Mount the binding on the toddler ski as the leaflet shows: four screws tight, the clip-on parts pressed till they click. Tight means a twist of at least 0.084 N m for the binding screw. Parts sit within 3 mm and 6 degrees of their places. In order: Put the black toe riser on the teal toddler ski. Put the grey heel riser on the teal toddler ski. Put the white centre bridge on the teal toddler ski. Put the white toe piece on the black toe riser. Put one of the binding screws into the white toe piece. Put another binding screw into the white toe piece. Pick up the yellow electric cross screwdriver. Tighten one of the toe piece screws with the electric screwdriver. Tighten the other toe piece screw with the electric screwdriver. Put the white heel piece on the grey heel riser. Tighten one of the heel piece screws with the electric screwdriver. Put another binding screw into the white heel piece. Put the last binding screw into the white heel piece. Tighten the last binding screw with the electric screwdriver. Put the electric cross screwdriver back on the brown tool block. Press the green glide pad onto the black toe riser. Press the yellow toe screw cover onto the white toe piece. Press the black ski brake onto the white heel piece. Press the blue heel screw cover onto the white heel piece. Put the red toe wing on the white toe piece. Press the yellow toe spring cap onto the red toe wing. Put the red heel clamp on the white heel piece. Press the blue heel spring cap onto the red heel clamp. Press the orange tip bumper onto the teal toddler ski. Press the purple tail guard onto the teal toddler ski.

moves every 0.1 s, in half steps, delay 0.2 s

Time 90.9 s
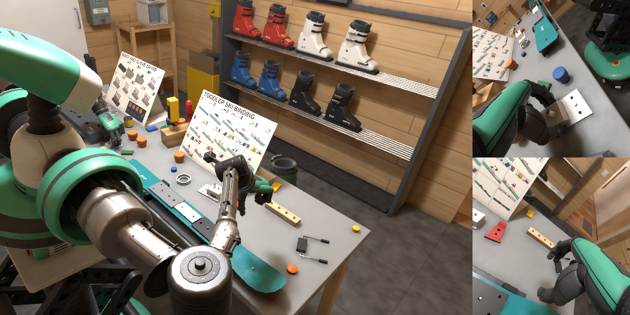C534 R523660430500600500571500571056t515511624i524582625m506583625r490540566l479539560e496608327 L372697571501600500420501560036t516479624i524428625m506428625r490460561l479461555e328617518

R501482497 L500482500m500513496r500499498l500499498
R501466487500502500500 L502462499
R506460461500508500500 L504436495
R509464433500514500500 L511418488500496500500t501474493r499499499l500499499
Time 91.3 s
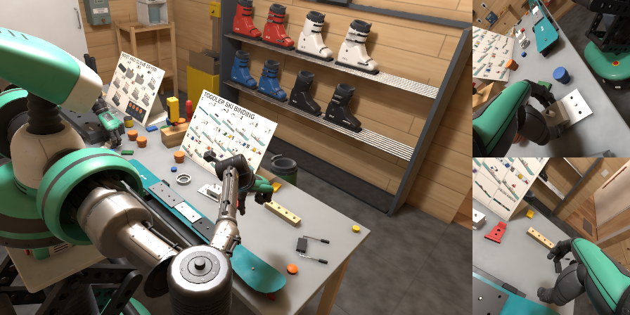C534 R523659430500600500571500571056t515511624i524582625m506583625r490540566l479539560e496608327 L372696571501600500420501560036t516479624i524428625m506428625r490460558l479460553e328617518

R511474410500518500500 L540432465500488500500
R514484399500520500500 L568460443500478500500
R517490397500522500500 L585482429500474500500t502474493i498513497r500499499l500499499
R519492396498522501500 L591492428499472498500
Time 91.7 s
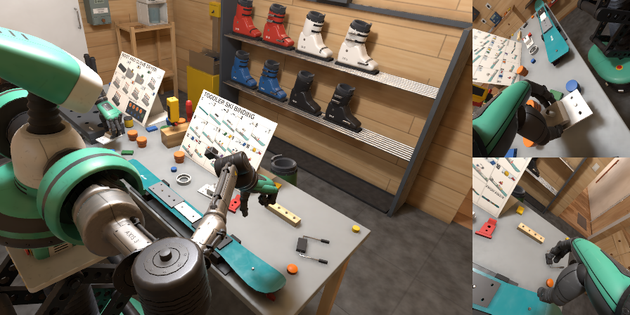C534 R525652418500600500577499564056t515511624i524582625m506583625r490540566l479539560e485594319 L376682568501600501418500557036t515479624i524428625m506428625r490459557l478459551e322613514

R519492396498522501500 L593498427499472498500
R517490397498522501500e412476480 L590498426499472498500
R516490402500520500500e421486484 L590496426499472498500
R514492410500518500500e436494489 L592496425501472497500
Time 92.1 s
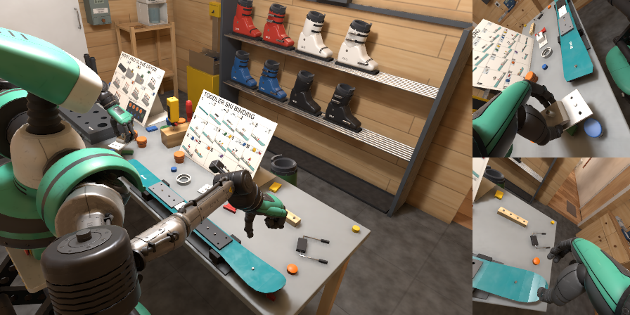C534 R529650396500600500586499551056t515511624i524582625m506583625r490540566l479539560e464582312 L394680553500600501408500540036t515479624i524428625m506428625r490458556l478458551e316612510

R511494431498514501500e455508488 L594496424501472497500
R507496455498510501500e475522487 L591498423499472498500
R505498478e489518490 L591498423499472498500
R503498493 L590496422501472497500
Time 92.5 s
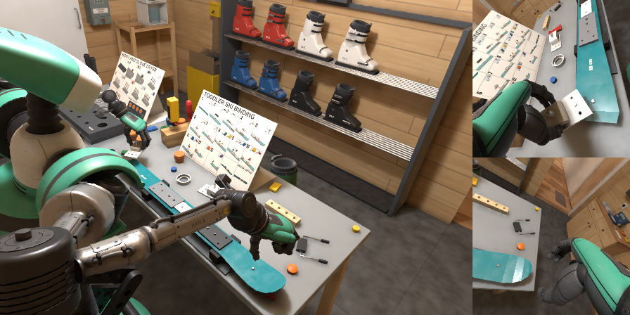C534 R531648377500600500592500540056t515511624i524582625m506583625r490540566l479539560e450581309 L413679537500600501402500521036t515479624i524428625m506428625r490458556l478458551e317612511

L587498416500472500500e556498536
L584498416500472500500
L581496415501474497500
L577498409499474498500
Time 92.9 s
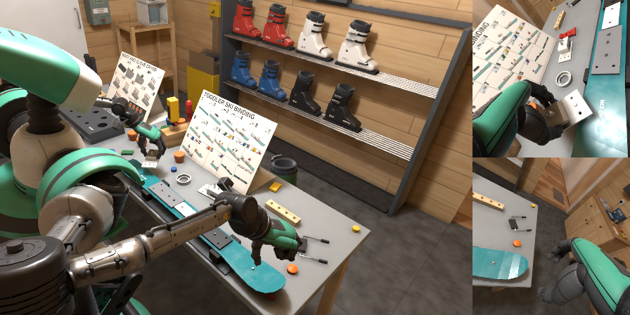C534 R532648375500600500593500538056t515511624i524582625m506583625r490540566l479539560e449583308 L432679521500600501400500501036t515479624i524428625m506428625r490458556l478458551e326613517

L573496406499474498500
L570496406499474498500e613510525
L569496404499474498500e622512517
L567496401500474500500e632518506
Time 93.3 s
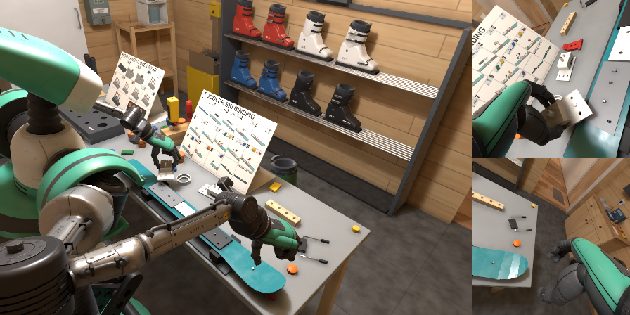C534 R532648375500600500593500538056t515511624i524582625m506583625r490540566l479539560e449583308 L448679502500600501402500482036t515479624i524428625m506428625r490458556l478458551e344615524

L567496401500474500500e639518492
L564498400499476498500e640518478
L564498400499476498500e637518463
L563496401500476500500e635520448
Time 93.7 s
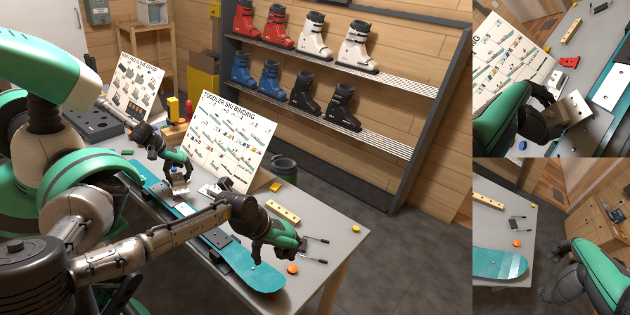C534 R532648375500600500593500538056t515511624i524582625m506583625r490540566l479539560e449583308 L462678482500600500407500464036t515479624i524428625m506428625r490458556l478458551e372618526

L565494402502476499500e627518436
L564498400501476497500e620518421
L564496400499476498500e610516411
L563496401499476498500e596518401
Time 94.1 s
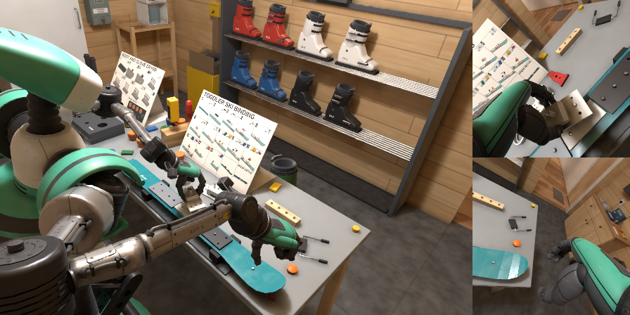C534 R532648375500600500593500538056t515511624i524582625m506583625r490540566l479539560e449583308 L475678462500600500414500449036t515479624i524428625m506428625r490458556l478458551e400622515

L560496405500478500500e578536396
L554498414502480499500e563534398
L537510439501486497500e540522425
L522518467501492497500
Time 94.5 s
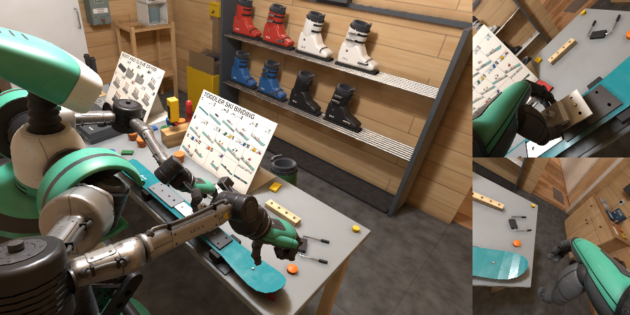C534 R532648375500600500593500538056t515511624i524582625m506583625r490540566l479539560e449583308 L489677442500600500425500434036t515479624i524428625m506428625r490458556l478458551e421627495

L508514490
L501506497
hold
hold
